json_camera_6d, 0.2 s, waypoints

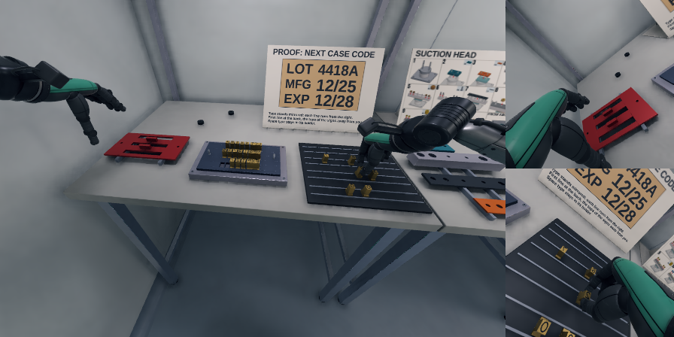R 301 -1 507, -1 74 67, 10 -67 74, 1, tips 15 36 124, 16 60 125, 7 44 70, -10 40 61, -21 40 55. L -358 -114 456, 2 57 82, -11 82 -56, 96, tips 15 12 123, 21 -106 124, 4 -106 125, -13 -107 122, -28 -104 102. Base. Camera 373, 1 -74 -67
{"right": {"position": [0.301, -0.001, 0.507], "rotation": [-0.995, -0.077, 0.071, 0.104, -0.665, 0.739], "gripper": 0.001, "thumb": [0.015, 0.036, 0.124], "index": [0.016, 0.060, 0.125], "middle": [0.007, 0.044, 0.070], "ring": [-0.010, 0.040, 0.061], "little": [-0.021, 0.040, 0.055]}, "left": {"position": [-0.358, -0.114, 0.456], "rotation": [0.994, 0.077, -0.074, -0.106, 0.821, -0.561], "gripper": 0.096, "thumb": [0.015, 0.012, 0.123], "index": [0.021, -0.106, 0.124], "middle": [0.004, -0.106, 0.125], "ring": [-0.013, -0.107, 0.122], "little": [-0.028, -0.104, 0.102]}, "base": [0.000, 0.000, 0.000]}

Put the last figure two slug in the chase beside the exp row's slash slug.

{"right": {"position": [0.295, -0.021, 0.489], "rotation": [-0.995, -0.077, 0.070, 0.103, -0.665, 0.740], "gripper": 0.000, "thumb": [0.016, 0.050, 0.119], "index": [0.017, 0.047, 0.121], "middle": [0.007, 0.044, 0.067], "ring": [-0.010, 0.040, 0.060], "little": [-0.020, 0.040, 0.054]}, "left": {"position": [-0.359, -0.114, 0.456], "rotation": [0.994, 0.077, -0.074, -0.106, 0.821, -0.560], "gripper": 0.096, "thumb": [0.015, 0.012, 0.123], "index": [0.021, -0.106, 0.124], "middle": [0.004, -0.106, 0.125], "ring": [-0.013, -0.107, 0.122], "little": [-0.028, -0.104, 0.102]}, "base": [0.000, 0.000, 0.000]}
